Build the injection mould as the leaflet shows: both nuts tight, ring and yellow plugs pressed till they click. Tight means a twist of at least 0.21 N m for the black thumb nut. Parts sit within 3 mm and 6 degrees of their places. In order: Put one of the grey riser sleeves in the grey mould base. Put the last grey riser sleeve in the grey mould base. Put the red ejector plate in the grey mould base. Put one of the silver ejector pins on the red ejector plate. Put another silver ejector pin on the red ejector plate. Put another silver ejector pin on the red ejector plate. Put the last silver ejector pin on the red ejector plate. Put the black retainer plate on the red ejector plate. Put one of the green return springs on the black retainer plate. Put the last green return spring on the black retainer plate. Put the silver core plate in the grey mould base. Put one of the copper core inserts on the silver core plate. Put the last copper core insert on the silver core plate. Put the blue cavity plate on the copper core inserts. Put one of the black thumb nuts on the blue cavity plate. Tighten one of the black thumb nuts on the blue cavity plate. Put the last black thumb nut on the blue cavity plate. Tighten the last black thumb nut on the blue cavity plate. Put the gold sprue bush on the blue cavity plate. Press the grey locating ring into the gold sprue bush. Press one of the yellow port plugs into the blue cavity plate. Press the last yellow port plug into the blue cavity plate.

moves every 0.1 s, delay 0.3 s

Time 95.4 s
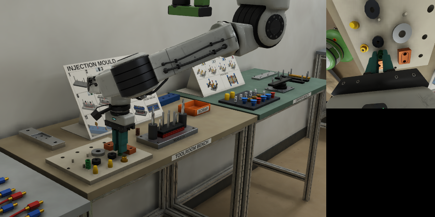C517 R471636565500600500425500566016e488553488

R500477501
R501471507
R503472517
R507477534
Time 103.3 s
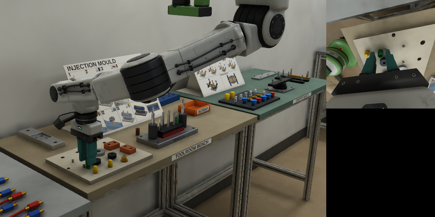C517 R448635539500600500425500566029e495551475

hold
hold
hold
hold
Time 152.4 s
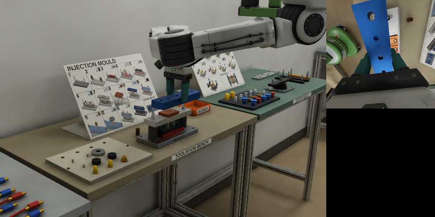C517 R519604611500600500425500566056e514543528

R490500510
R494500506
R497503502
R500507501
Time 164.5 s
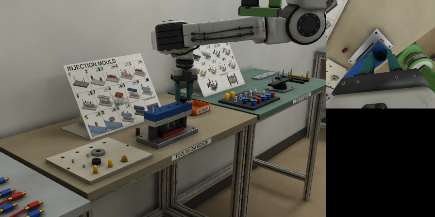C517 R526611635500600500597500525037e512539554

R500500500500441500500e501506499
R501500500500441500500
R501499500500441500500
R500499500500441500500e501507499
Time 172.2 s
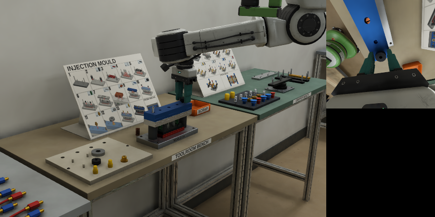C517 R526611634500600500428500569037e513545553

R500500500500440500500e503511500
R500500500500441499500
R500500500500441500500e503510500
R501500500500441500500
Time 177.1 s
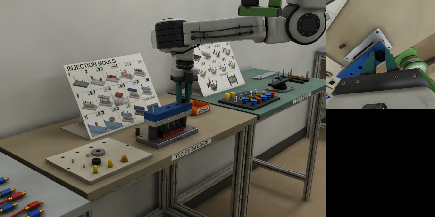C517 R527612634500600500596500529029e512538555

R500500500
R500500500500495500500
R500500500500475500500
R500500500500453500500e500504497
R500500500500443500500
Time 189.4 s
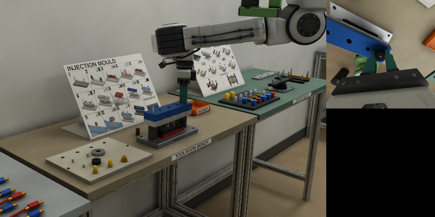C517 R527612634500600500520500598027e512541554

hold
hold
R500499500500501500510
R500499500500501500509
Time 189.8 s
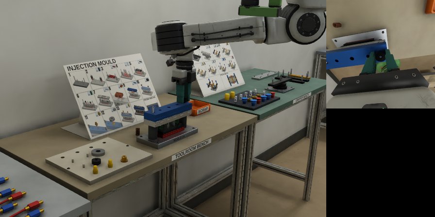C517 R527612635500600500566500575029e512539555

hold
hold
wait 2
R501499500
R501490500
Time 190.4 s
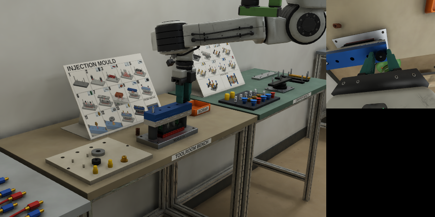C517 R526612634500600500566500575038e512539555

R500481499e498486498
R499477493500498500500
R499479486500494500509
R498490471500489500500
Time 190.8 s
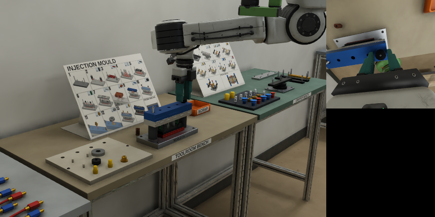C517 R527609634500600500567500574038e512538554

R495502457500483500500
R491509447500479500500e505504448
R489511445500477500500e508501442
R486511444500476500500
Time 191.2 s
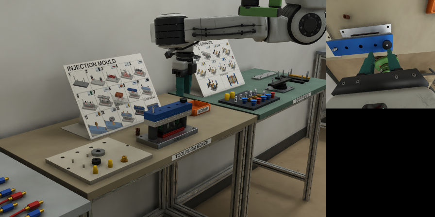C517 R526603625500600500557500582042e511533547

R482512445500475500500
R478512447500474500500
R475512449499474499500e521505453
R471512451499474499500e521503459
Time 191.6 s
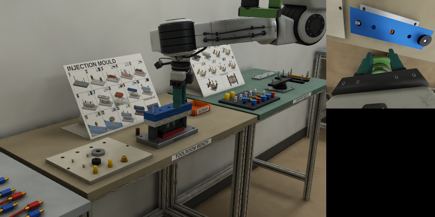C517 R520608601500600501525500597047e514535523

R467513453500474500500e520502466
R463513456500473500500e518506473
R459512459499473500500e515507479
R456512463499474500500e510508488
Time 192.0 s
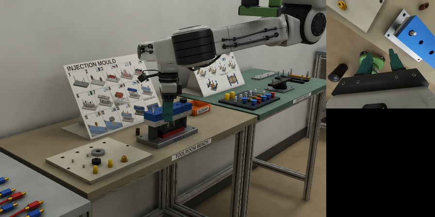C517 R508613580500600500486500599047e523538502

R454512466500475501500e506508494
R452512469500475501500e500508502
R449512473500475501500e495508509
R447511477500476501500
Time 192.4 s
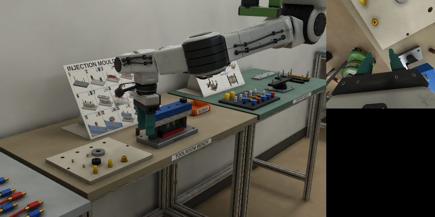C517 R490619563501600500449500586047e530541493

R447511480500478501500
R453512484499481500500
R462514490499485500500
R476517495500491501500
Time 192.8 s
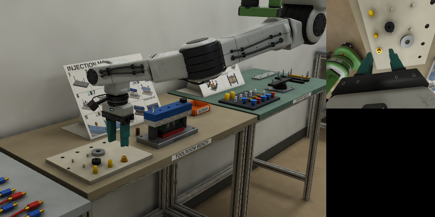C517 R468624551500600501421500561047e528545496

R489519499500496502500
R497512501
R500504501
R500500500
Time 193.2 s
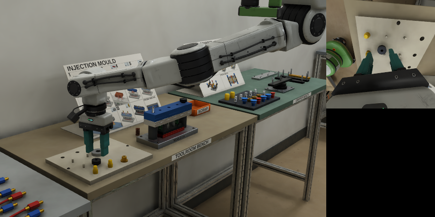C517 R454631546501600501411501545047e523550507

R500500500500500500500
hold
R500501501
R499508501
R499515501500500500471
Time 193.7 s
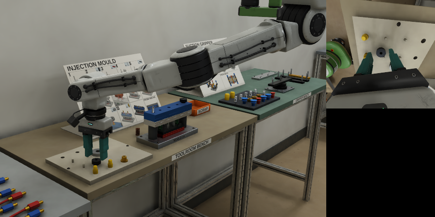C517 R454633547500600500411500545047e523552508

R500513501
R500507501
R500502500
hold
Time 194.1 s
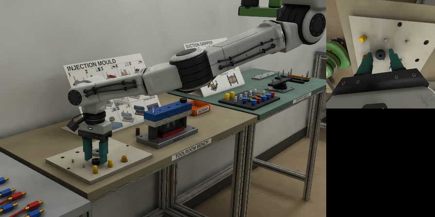C517 R453638547500600500411500545047e523554510

hold
hold
hold
hold
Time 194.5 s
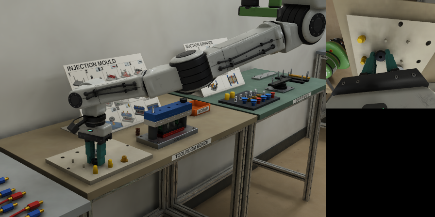C517 R453639547500600500411500545028e523555511

R500490500500500500490e498491497
R501479501500499500500
R505471506500494500500
R512470514500486500500
R519473524500476500500
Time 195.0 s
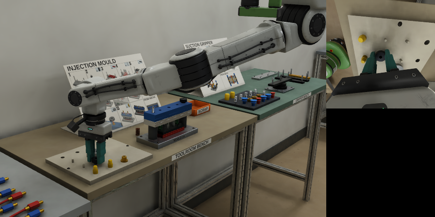C517 R453636547500600500410500544027e523553510

R525477532500467499500e500487495
R529480536500463499500e498489499
R530480536500462499500e498492501
R530480537501462499500e497493503
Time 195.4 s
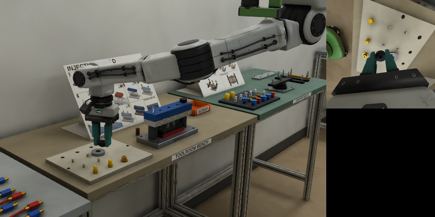C517 R459624555499600500402499519027e523547505

R529480537501462500500
R529480537500462500500
R529480537500462499500
R529480537500462499500e492494515
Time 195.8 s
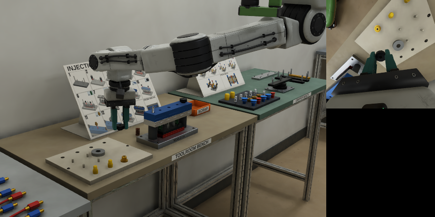C517 R472616570499600500407500463027e523543505

R530480537500462499500e491494518
R529480536500462500500e491495520
R527482534500464500500e492495519
R522488528501471500500e494498516
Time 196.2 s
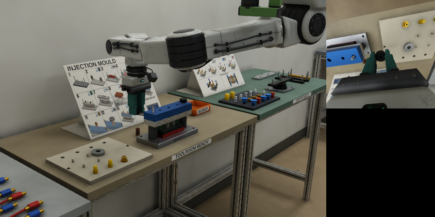C517 R485607586500600500441500419027e520541510

R517497520501478499500e496503513
R510508512500487499500
R505514506500494500500
R501511502
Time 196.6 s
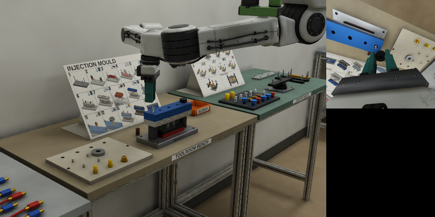C517 R496601599499600500485500401027e516539519

R500504500
hold
hold
R501506500
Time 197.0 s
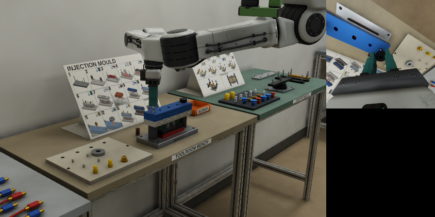C517 R497605602500600500494500400027e516542521

R501512500
R500513500
R500510500
R500505500
R500501500
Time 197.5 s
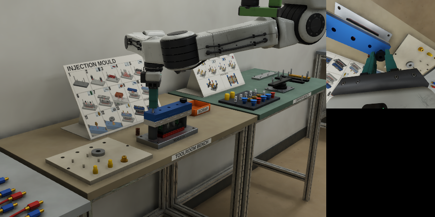C517 R498608602500600500494500400027e516544521

hold
hold
R500501500500522500500e499495500
R500501500500545500500
R500501500500554500500e498491501
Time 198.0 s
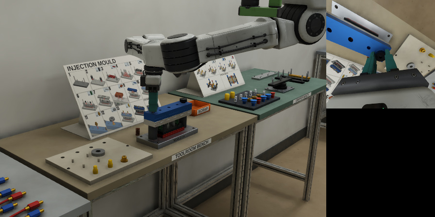C517 R498611602500600500494500400027e517545521

R500501500500555500500
R500501500500555500500
R500501499500555500500e499493499
R500501499500555500500
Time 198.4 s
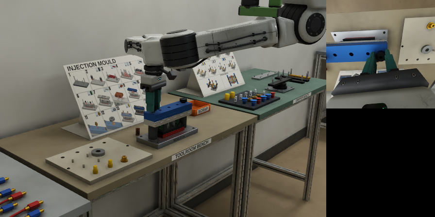C517 R497611601500600500436500423027e516543522

R500500500500555500500
R500500500500554500500e499495501
R500500500500554500500
R500500499500555500500e499493500
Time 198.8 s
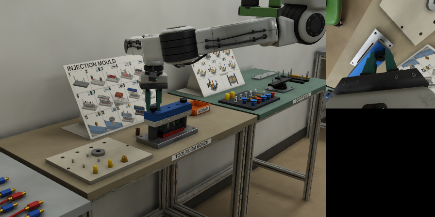C517 R497611601500600500400500493027e516540522

R500500499500555500500
R500500500500554500500
R500500500500554500500e499494501
R500500500500554500500
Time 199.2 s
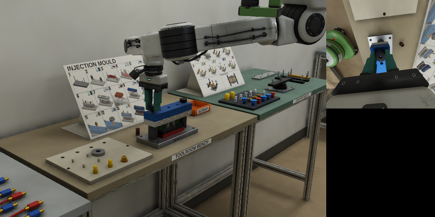C517 R497611601500600500427500568027e515538522

R500500500500554500500
R499500500500554500500e499495502
R500499500500555500500
R500499500500555500500
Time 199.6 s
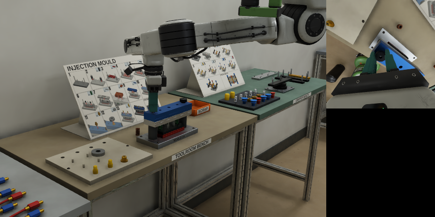C517 R497611602500600500498500600027e515536522

R500499500500550500510e500498499
R499499500500531500500
R499499500500512500500
hold
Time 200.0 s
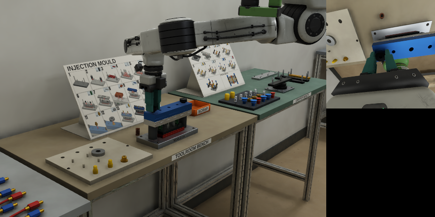C517 R497611602500600500571500570027e515535523

R501500500500496500500
R501500500500475500500e500500500
R500500499500453500500
R500500499500443500500e501503498
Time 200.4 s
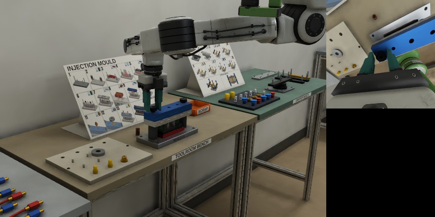C517 R497611602500600500583500556037e514534523

R501500500500441500500
R501499500500440500500e500501500
R500500499500440500500
R500500499500441500500
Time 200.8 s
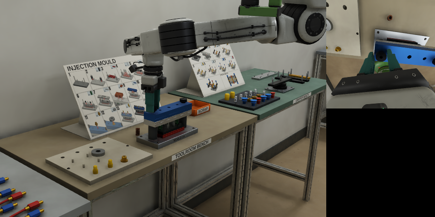C517 R497611601500600500529500596037e515535523

R501500500500441500500e501504499
R501499501500441500500
R500499501499441500500e500503501
R500500500499441500500
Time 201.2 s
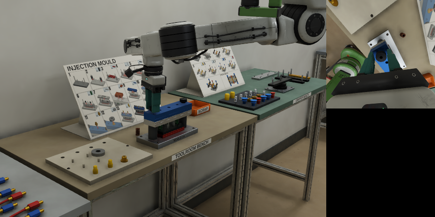C517 R497611601500600501444500583037e515537522

R500500500500441500500e501506499
R501500500500440500500
R501499500500440500500e501506500
R500499500500441500500
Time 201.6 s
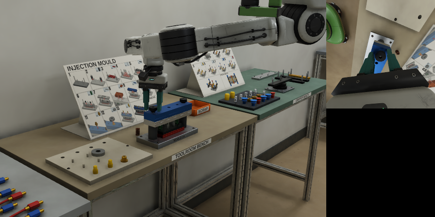C517 R497611601500600500400500510037e515539522

R500500500500441500500e501505500
R501500500500441500500
R500500501500441500500e501507501
R500500500500441500500
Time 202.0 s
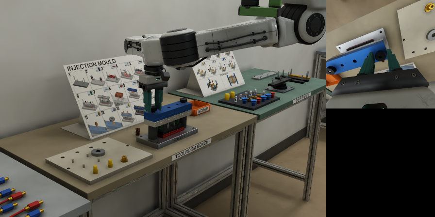C517 R497611601500600500430500429037e516542522

R500500500500441500500e502508499
R500499500500441500500
R500499500500440500500e502508500
R500500500500440500500
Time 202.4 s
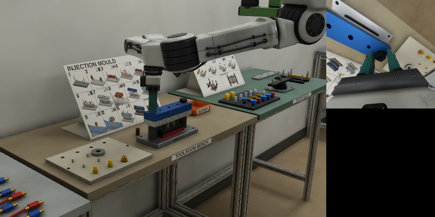C517 R497611601500600500511500401037e516545522

R500500500500441500500e503511499
R500500500500442500500
R501500500500447500478e503510500
R501499500500466500500
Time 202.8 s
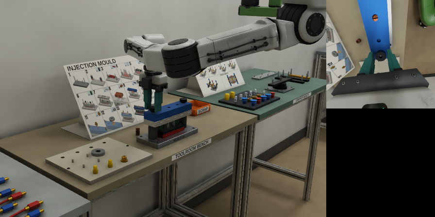C517 R497611602500600500584500446037e517549522

R500500500500486501500
hold
hold
R500499500500500500500
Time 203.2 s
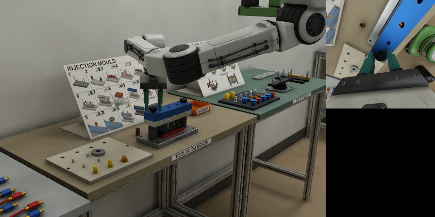C517 R497611602500600500600500505037e519553522

hold
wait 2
R500499500500525500500
R500499500500549500500e497489499
R500499500500558500500
